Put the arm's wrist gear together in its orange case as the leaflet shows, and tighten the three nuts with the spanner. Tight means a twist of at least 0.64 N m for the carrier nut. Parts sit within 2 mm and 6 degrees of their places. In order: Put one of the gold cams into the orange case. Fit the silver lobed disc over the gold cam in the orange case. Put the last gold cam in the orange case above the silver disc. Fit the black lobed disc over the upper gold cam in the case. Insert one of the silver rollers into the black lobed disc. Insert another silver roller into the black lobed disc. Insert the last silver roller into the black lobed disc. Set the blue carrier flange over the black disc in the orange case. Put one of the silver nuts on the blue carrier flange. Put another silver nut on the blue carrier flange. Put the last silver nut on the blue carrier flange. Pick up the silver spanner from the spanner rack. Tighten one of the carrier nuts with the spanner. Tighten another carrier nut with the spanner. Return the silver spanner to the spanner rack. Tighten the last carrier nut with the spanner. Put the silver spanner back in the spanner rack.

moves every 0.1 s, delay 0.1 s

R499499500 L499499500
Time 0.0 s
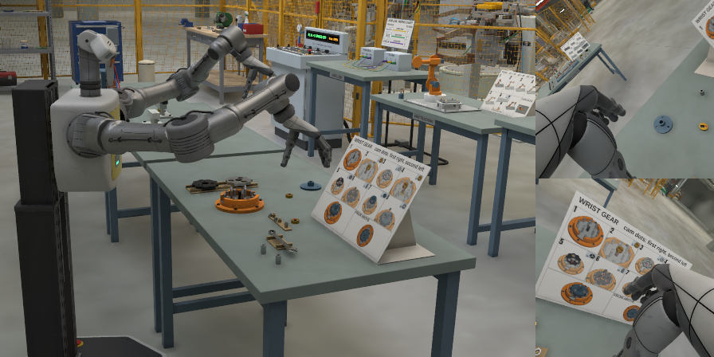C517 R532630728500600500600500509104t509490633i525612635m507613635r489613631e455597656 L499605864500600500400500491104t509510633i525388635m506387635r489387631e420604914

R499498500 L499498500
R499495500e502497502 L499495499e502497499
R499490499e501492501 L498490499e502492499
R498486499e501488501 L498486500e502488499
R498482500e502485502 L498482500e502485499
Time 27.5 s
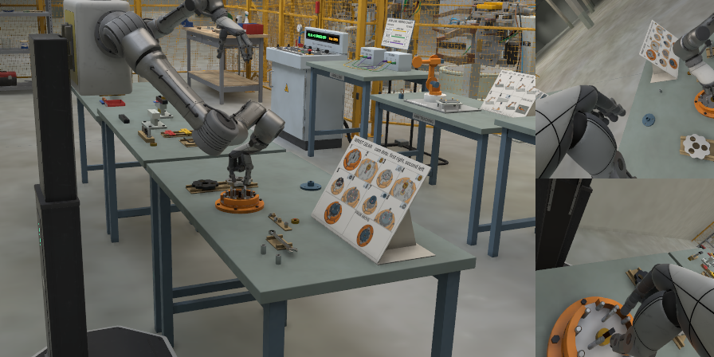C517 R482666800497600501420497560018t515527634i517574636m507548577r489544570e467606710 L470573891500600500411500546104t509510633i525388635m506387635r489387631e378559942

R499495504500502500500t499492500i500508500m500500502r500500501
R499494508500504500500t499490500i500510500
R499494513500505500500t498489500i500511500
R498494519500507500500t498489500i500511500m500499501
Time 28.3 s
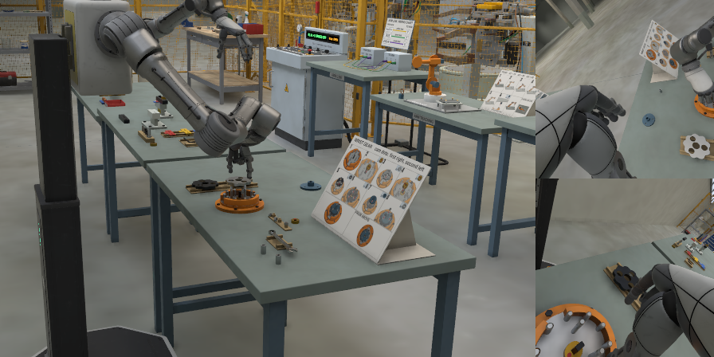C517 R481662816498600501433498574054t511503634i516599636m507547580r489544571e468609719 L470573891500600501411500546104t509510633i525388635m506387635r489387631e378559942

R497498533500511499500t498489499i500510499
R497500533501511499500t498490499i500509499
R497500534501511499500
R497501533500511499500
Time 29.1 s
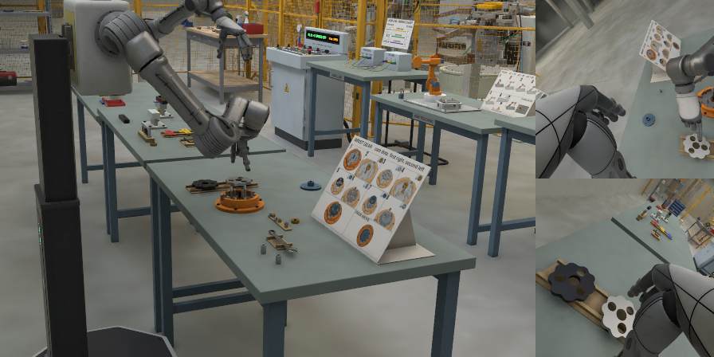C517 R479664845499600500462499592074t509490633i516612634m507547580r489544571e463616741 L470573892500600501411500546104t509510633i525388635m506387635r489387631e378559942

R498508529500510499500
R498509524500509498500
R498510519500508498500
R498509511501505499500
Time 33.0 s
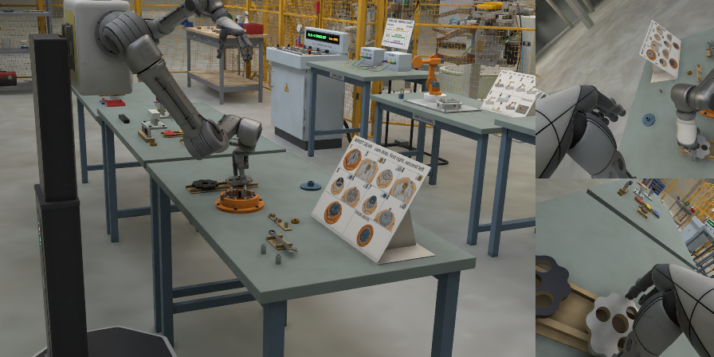C517 R479679859500600500476500597062t510496634i517603636m507547571r489545563e455621754 L470573892500600500411500546104t509510633i525388635m506387635r489387631e378559942

R500473495500492500500t501537500m500501497r500501498
R500475488500486501500t501537500
R501478480500479501500t501537500m500501499r499501499
R502482471499474501500t502537500
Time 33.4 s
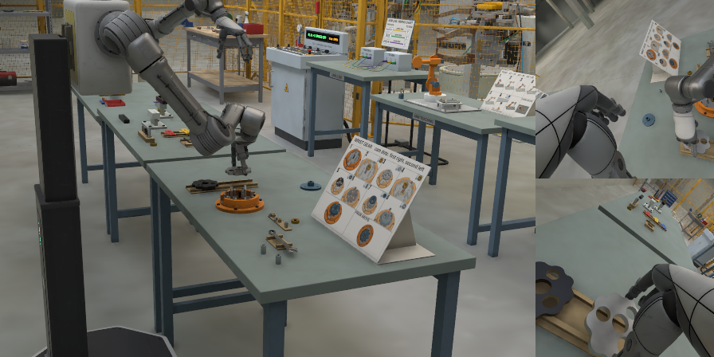C517 R479670854500600500457500590063t510496634i517603636m507548568r489546561e463616751 L470573892500600500411500546104t509510633i525388635m506387635r489387631e378559942

R502484466499472501500t502537500
R502487463499471502500t502537500
R501490462499471502500t502537500
R502492462498470502500t502537500
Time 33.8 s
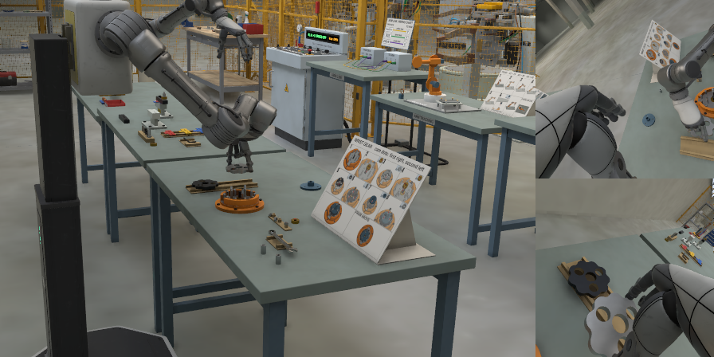C517 R480665839499600499424500565063t510496634i517603636m507548568r488546560e472608744 L470573891500600500411500546104t509510633i525388635m506387635r489387631e378559942

R502494462498470501500t502537500
R502495462498471501500t502537500
R501496461498471502500t502537500
R502497461498470501500t502537500
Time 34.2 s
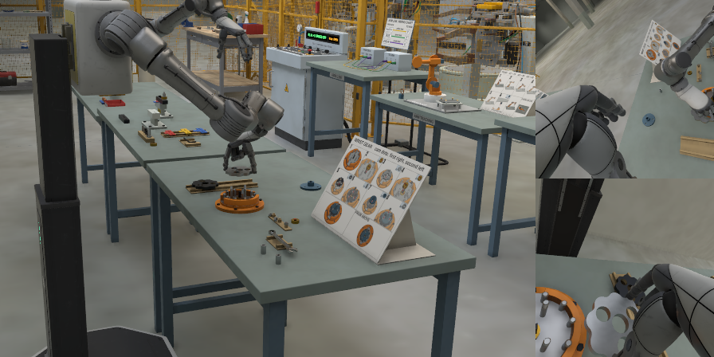C517 R480664823499600497404500527063t510496634i517603636m507548568r488546560e478602741 L470573892500600500411500546104t509510633i525388635m506387635r489387631e378559942

R501499461498470501500t502537500
R501501461498471501500t502537500
R501502464498472500500t502537500e509487496
R501503469498477500500t502537500e511484497
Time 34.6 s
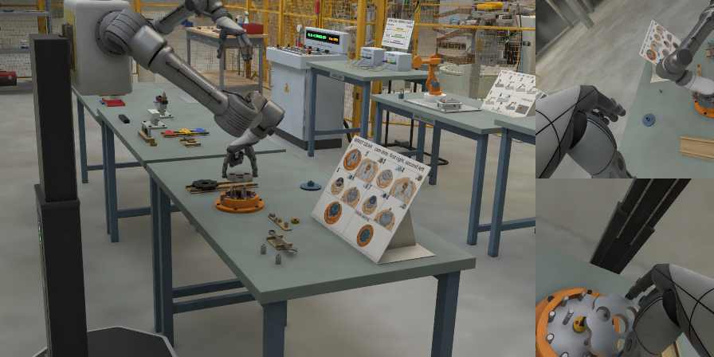C517 R481665807501600495401500484063t510496634i517603636m507548568r488546560e481597737 L470573891500600500411500546104t509510633i525388635m506387635r489387631e378558942

R500505475498483500500t502537500e508488498
R500507484499491500500t502537500
R500510491t502537500
R500514496t502537500
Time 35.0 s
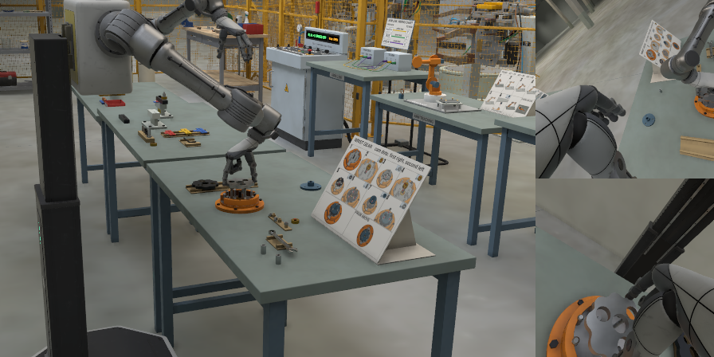C517 R482669800502600494405500468063t510496634i517603636m507548568r488546560e482595735 L470573891500600500411500546104t509510633i525388635m506387635r489387631e378558942

R499515499t502537500
R499509499t502537500
Rt502537500
Rt502537500
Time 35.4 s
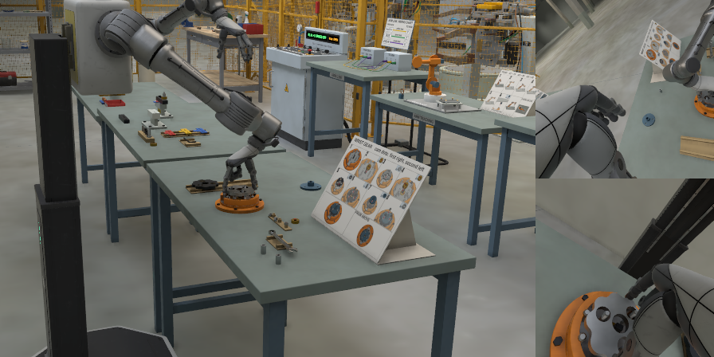C517 R482673800501600494405500469063t510496634i517603636m507548568r488546560e481597736 L470573892500600500411500546104t509510633i525388635m506387635r489387631e378558942

Rt502537500
R499498499t502537500
Rt503537500
R499500500t503537500
R499504500501500500500t503537500
R499507499t503537500
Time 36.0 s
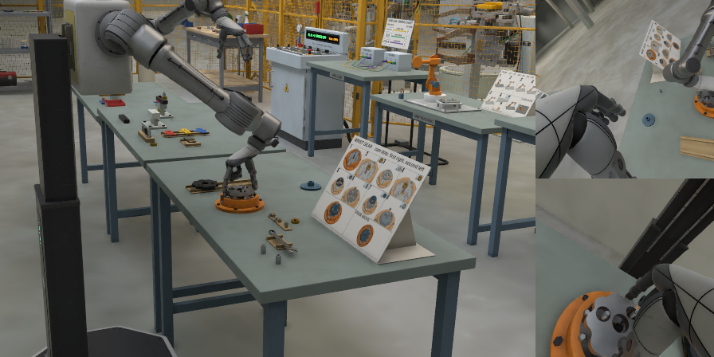C517 R482674800502600494405500469063t510496634i517603636m507548568r488546560e481597736 L470573891500600500411500546104t509510633i525388635m506387635r489387631e378558942

R499507499t503537500
R500506499500500500500t503537500
R500503499t503537500
R499500499t503537500
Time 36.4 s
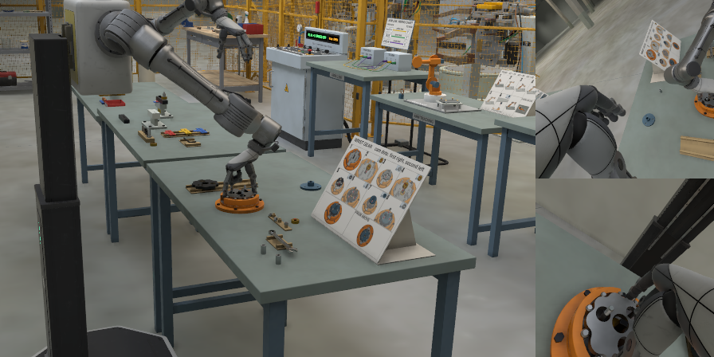C517 R482678800501600495405499469063t510496634i517603636m507548568r488546560e480599737 L470573891500600500411500546104t509510633i525388635m506387635r489387631e378558942

Rt503537500
Rt503537500
R499499499t502528501i500472500
Rt501509501i500491501
Rt500499500i500501500
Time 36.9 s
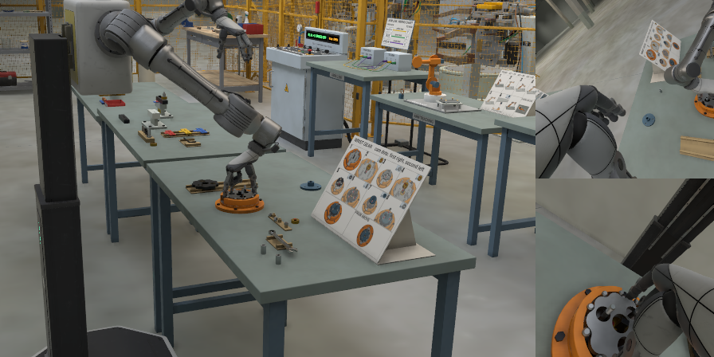C517 R482678800501600495405499469063t510496634i517603636m507548568r488546560e480599737 L470573891500600500411500546104t509510633i525388635m506387635r489387631e378558942

hold
R499499499i500501500
Rt500499500
Rt500497500i500503500
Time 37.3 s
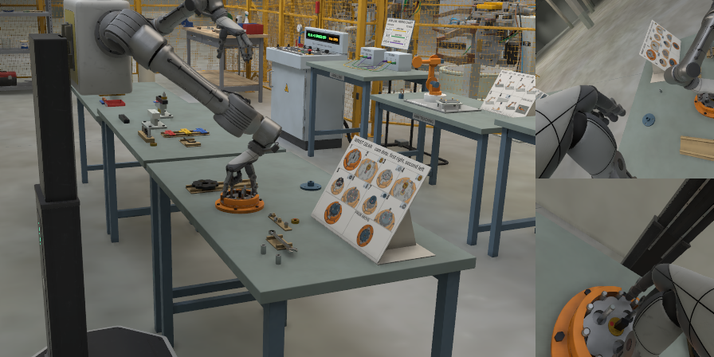C517 R482678800501600495405500469065t509495634i517605636m507548568r488546560e480599737 L470573891500600500411500546104t509510633i525388635m506387635r489387631e378558942

Rt500498500
hold
Rt500501500
R499499499
R499494499
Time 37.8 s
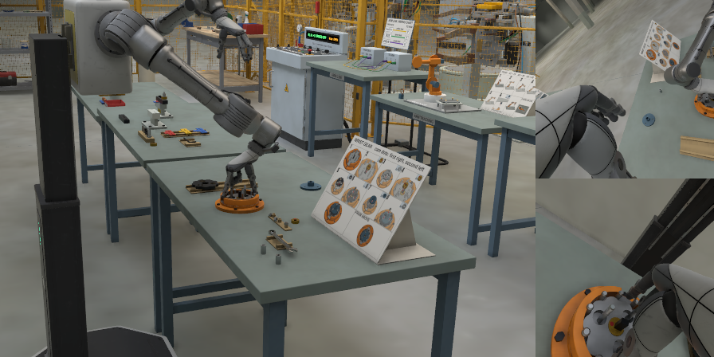C517 R482678800501600495405500469068t509494634i517607636m507548568r488546560e480599737 L470573891500600500411500546104t509510633i525388635m506387635r489387631e378558942

R499487499
R500481499t500499500i500502499m500499504r500499503
R500478498t500498500i500503499m500499507r501498506
R499480498i499503499m500498508r501497507
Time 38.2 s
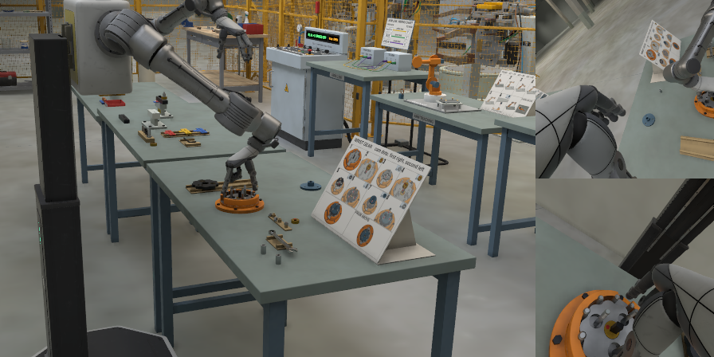C517 R482672800502600495405500469068t509493634i517606636m507548570r489545562e481596735 L470573891500600500411500546104t509510633i525388635m506387635r489387631e378558942

R499483499t500499500m500500507r501499507
R500490500i499504499m500500505
Rt500499500r500500503
Rm500500502
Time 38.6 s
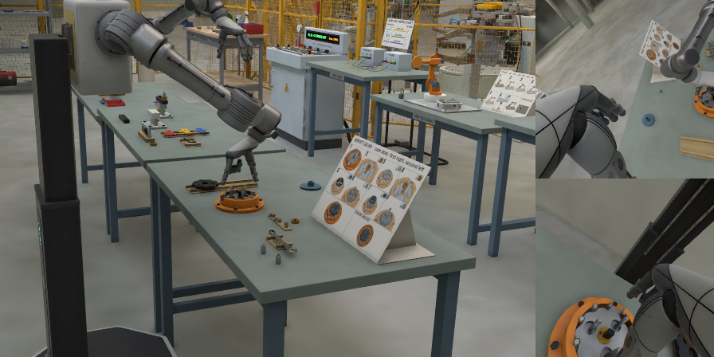C517 R482666800502600495405500469070t509492634i516610635m507547579r490544570e483594734 L470573891500600500411500546104t509510633i525388635m506387635r489387631e378558942

hold
R500499498500501500500i500496501r500500501
R503495495500504500500t501503500i500492501
R507492491500508500500t501507500i500490500
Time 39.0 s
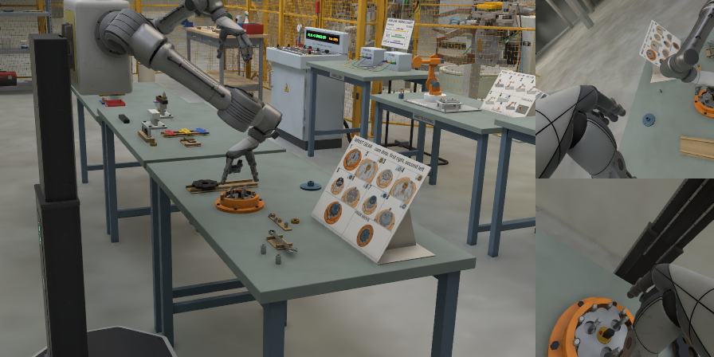C517 R482666800501600495404500471069t509492634i516607636m507547580r490543571e483594733 L470573892500600500411500546104t509510633i525388635m506387635r489387631e378558942

R513492486501513500500t502510500i500490500
R520493481501517501500t502510500i500490500
R523495479501518501500t502510500i500490500
R523497479501519500500t502510500i500489500
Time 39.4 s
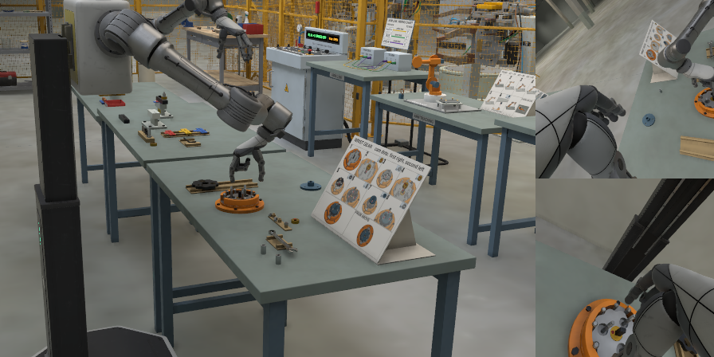C517 R490663793499600495400499494050t511504634i516593636m507547580r490543572e483591724 L470573891500600500411500546104t509510633i525388635m506387635r489387631e378558942

R522498478501519500500t502511500i500489500
R523498478501519500500t502511500i500489500
R523499479501518500500t502511501i500495500
R523500479501518500500t502509501i500495500
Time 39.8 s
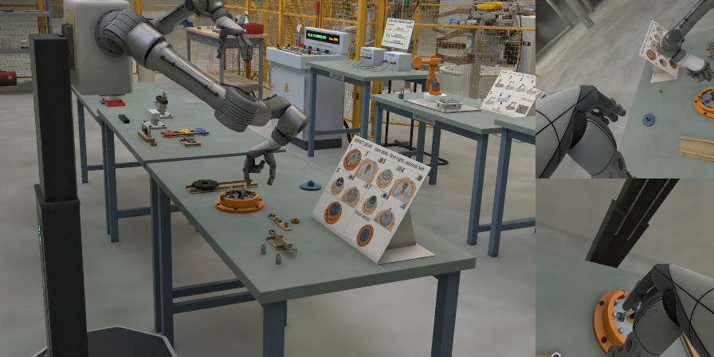C517 R500662784498600497402499522030t513517634i516581636m507547580r490543572e481590714 L470573891500600500411500546104t509510633i525388635m506387635r489387631e378558942

R522501478501519499500t499500500i500495499
R522502479501519499500t500510498i501483497m500500498r500500497
R523502479501518499500t500499500i500499500m500500501r499500500
R522503479501518500500t500503500m500500501e498496489
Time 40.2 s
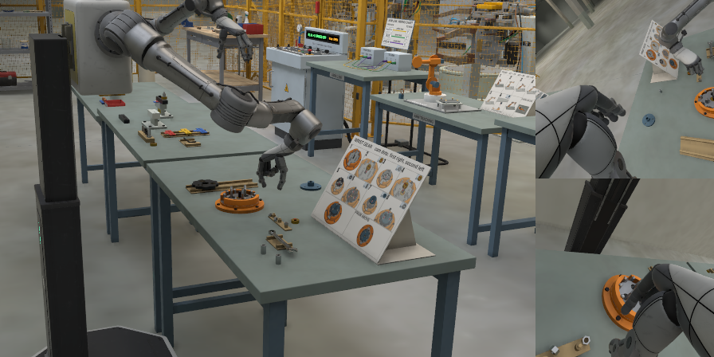C517 R511663775498600499412499548017t514525634i517570634m507547579r489543570e479589707 L470573891500600500411500546104t509510633i525388635m506387635r489387631e378559942

R522504480501519499500r500500502
R522505479501519499500
R521507480501519499500
R520509481501519499500
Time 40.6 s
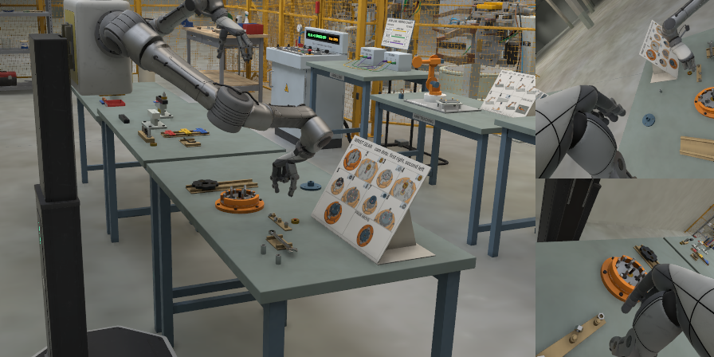C517 R521666767498600501430498571022t514524634i517578635m507547580r489543572e477588701 L470573891500600500411500546104t509510633i525388635m506387635r489387631e378559942

R518513482500517499500
R515516485500515499500
R509516491500510499500
R503514496
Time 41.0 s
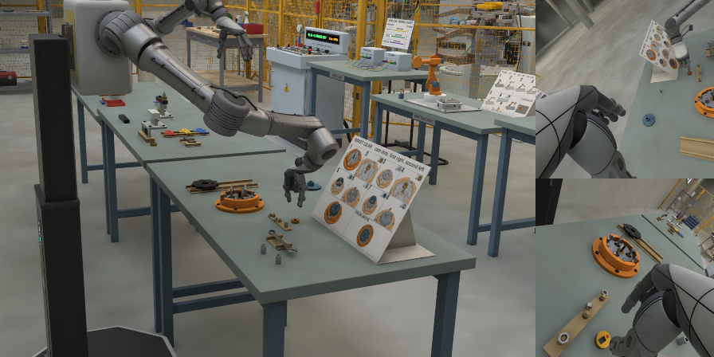C517 R527673760498600501447498585022t514524634i517578635m507547580r489543572e475590701 L470573891500600501411500546104t509510633i525388635m506387635r489387631e378559942

R500508499
hold
R499499500500500499500
hold
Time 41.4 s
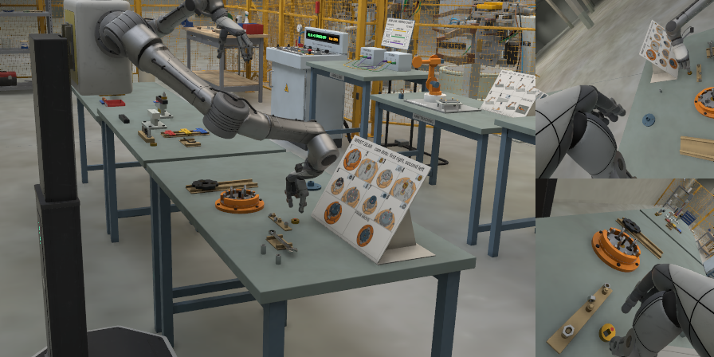C517 R528675760499600501447498585022t514524634i517578635m507547580r489543572e475591702 L470573891500600501411500546104t509510633i525388635m506387635r489387631e378559942

hold
R499505500500501500500
R499513501
R498518501500501499500
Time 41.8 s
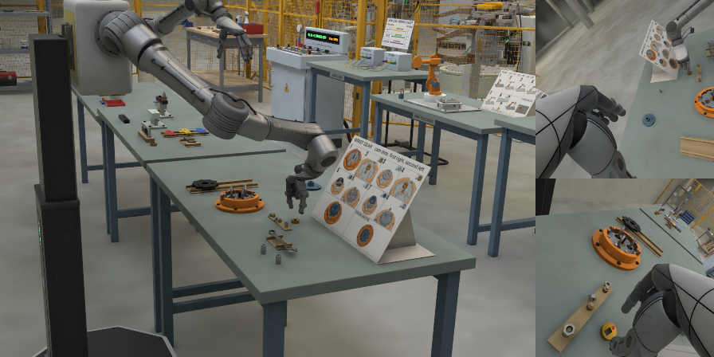C517 R528678760499600501448498586022t514524634i517578635m507547580r489543572e474593703 L470573891500600501411500546104t509510633i525388635m506387635r489387631e378559942

R498519501500501499500
R499516499
R499511500
R499505500
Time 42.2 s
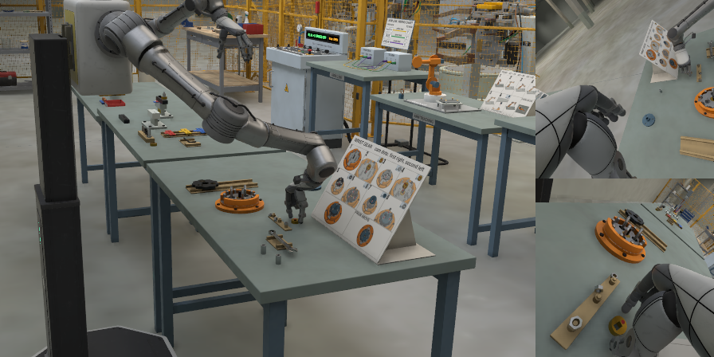C517 R528685760499600502449498586022t514524634i517578635m507547580r489543572e474596707 L470573891500600501411500546104t509510633i525388635m506387635r489387631e378559942

hold
R498501500
hold
Rt501502500i500498500
R499500500t501505500i500495500
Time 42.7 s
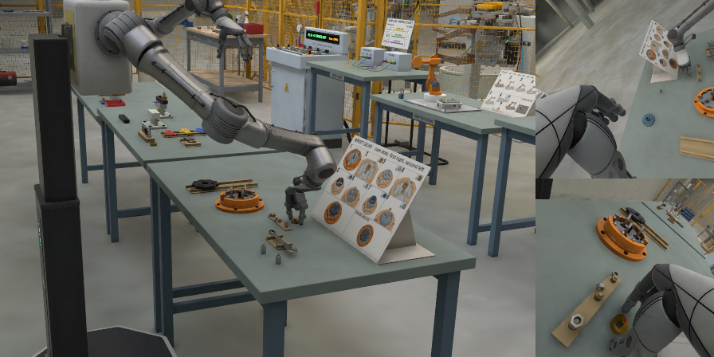C517 R528685760500600501449499586022t514524634i517577635m507547580r489543572e474596707 L470573891500600500411500546104t509510633i525388635m506387635r489387631e378559942

hold
R498499500t501505500i500495500
Rt501504500i500495500
Rt501504500i500495500
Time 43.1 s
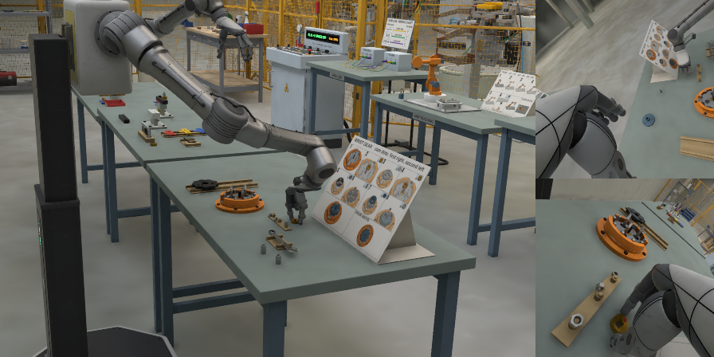C517 R528685760500600501449499586015t515528634i517572636m507547580r489543572e474596707 L471573891500600500411500546104t509510633i525388635m506387635r489387631e378559942

Rt501504500i500495500
Rt501504500i500494500
R499500500500499500500t500502499i500496499r500500499
Rt500505499i500494498m500500497r500500497
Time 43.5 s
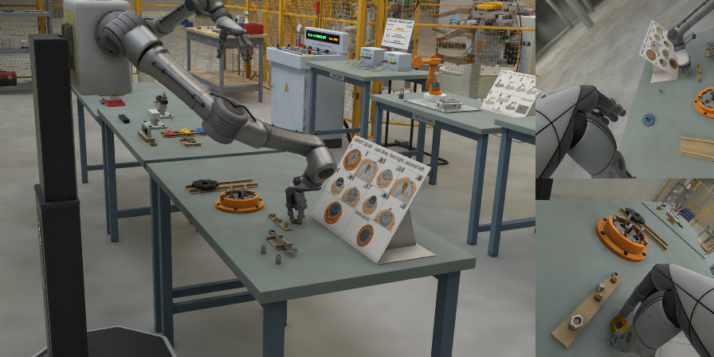C517 R528685760499600501448499586012t515530634i516569636m507547580r489543572e474596707 L470573891500600501411500546104t509510633i525388635m506387635r489387631e378559942

hold
Rt501508499i501493499m500500496r500500497
Rt501507499m500500497r500500497
hold
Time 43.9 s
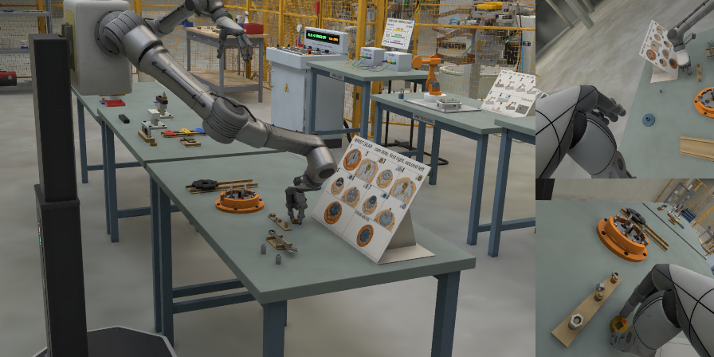C517 R528685760499600501448499586011t515530634i516568636m507547576r489543568e474596707 L470573891500600501411500546104t509510633i525388635m506387635r489387631e378559942

Rt500507499i501493498m500500497r500500497
R499498499
R498491499t500507498m500500497r500501498
R498482500e503490492
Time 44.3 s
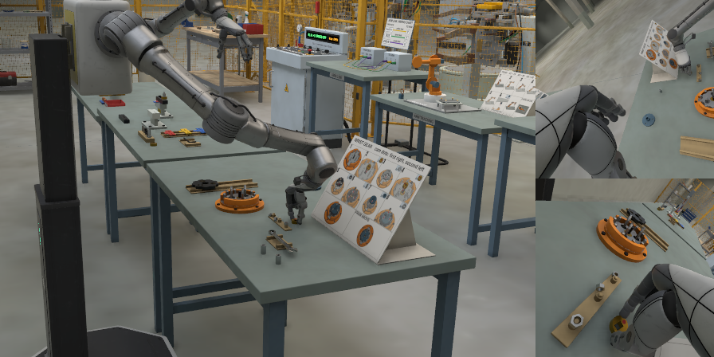C517 R528684760499600501448499585011t515530635i517567636m507547573r489544565e474596706 L471573891500600500411500546104t509510633i525388635m506387635r489387631e378559942

R498474501500499500500
R495470503500497500500
R486471510501496500500
R478473518501494500500
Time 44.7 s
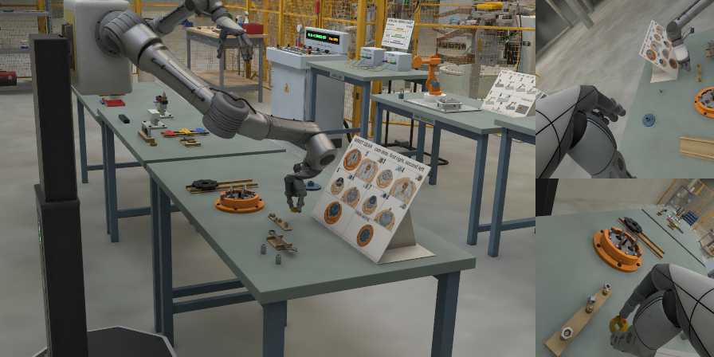C517 R525673762500600501445499584011t515530634i517567636m507547572r489544564e474590699 L470573891500600501411500546104t509510633i525388635m506387635r489387631e378558942

R470478525500492501500
R465482530500492501500
R462487533500492501500
R461490533500491500500
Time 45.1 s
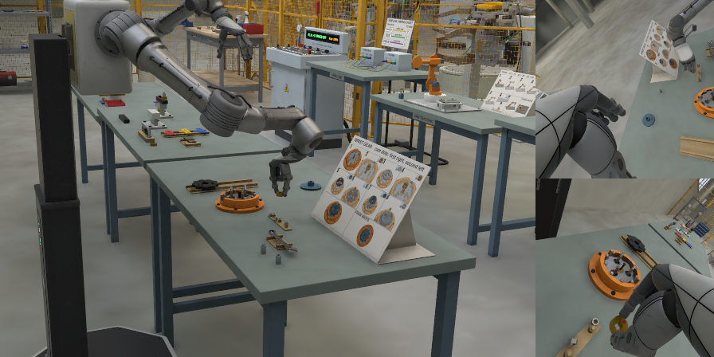C517 R511665775500600501436499577011t515530634i517567636m507547572r489544564e473590697 L470573891500600500411500546104t509510633i525388635m506387635r489387631e378558942

R461494533500491500500e503505510
R461496533501492501500
R461498533501492501500
R461500533500491500500
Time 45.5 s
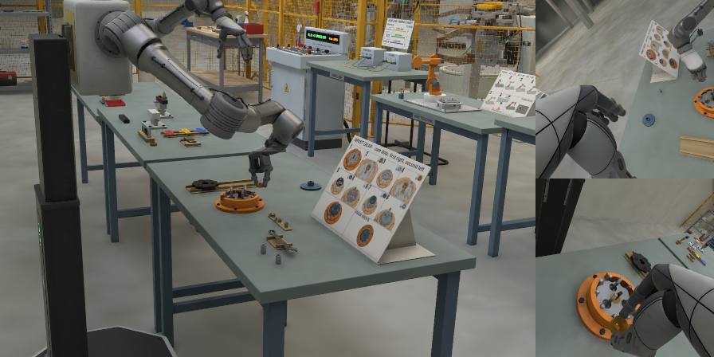C517 R495663789499600501426499568011t515530634i517567636m507547572r489544564e474593701 L470573891500600501411500546104t509510633i525388635m506387635r489387631e378559942

R463504531500492500500
R468507527501493500500
R479509517t500507498m500501499r500501499
R490509507t500507498
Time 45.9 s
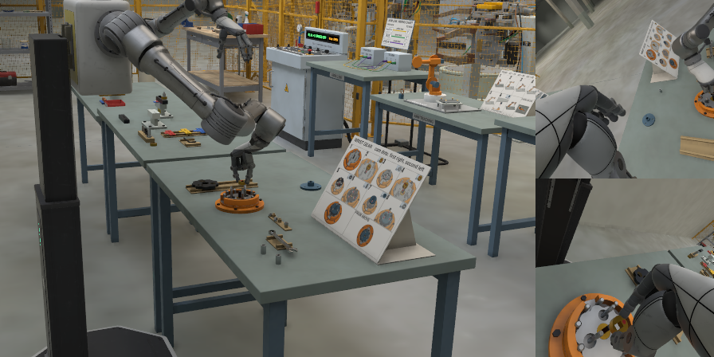C517 R482666801500600501420499560011t515530634i517568636m507547572r489545564e473598709 L470573892500600500411500546104t509510633i525388635m506387635r489387631e378559942

R496513501t500507499
R499515499t500507499
R499510499t500507499
R499502499500500500500t500508498
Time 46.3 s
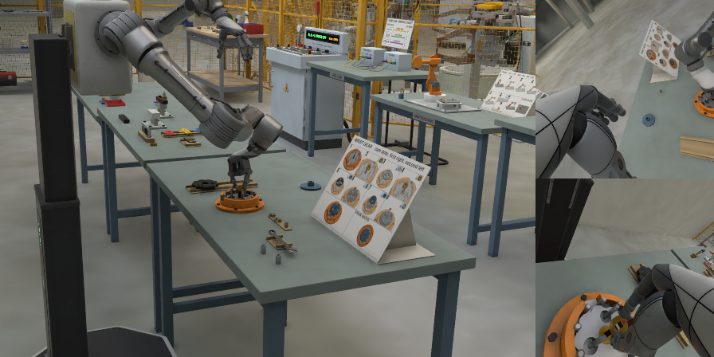C517 R481672801499600501420499560012t515530634i517567636m507548571r489545563e472601710 L470573891500600501411500546104t509510633i525388635m506387635r489387631e378559942

R499499499t500508498
Rt500508498
Rt500507498
R499500500499500499500t500507498
